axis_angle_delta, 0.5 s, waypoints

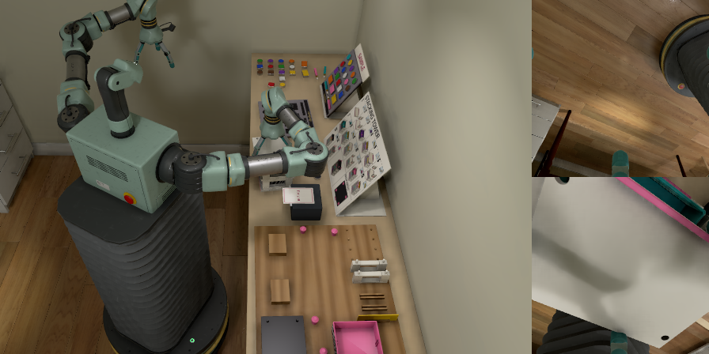R 461 -263 165, 0 1 -100, -79 -61 -1, 142, tips 0 -83 145, 71 39 146, -71 39 147. L 561 329 309, 0 0 -100, 0 -100 0, 142, tips 0 82 147, 71 -41 147, -71 -41 147. Base. Camera -667 -823 1391, 60 31 -74, 48 -88 2

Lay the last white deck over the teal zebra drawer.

right position: 3.5 0.3 -1.1; rotation: -0.41 -0.37 0.83 0.1; gripper: 13.3; thumb: -0.1 0.5 0.2; index: -1.6 -0.5 0.5; middle: 1.8 -0.5 0.5
left position: 0.0 0.0 0.0; rotation: 1.00 0.08 -0.02 0.1
base: 0.0 0.0 0.0
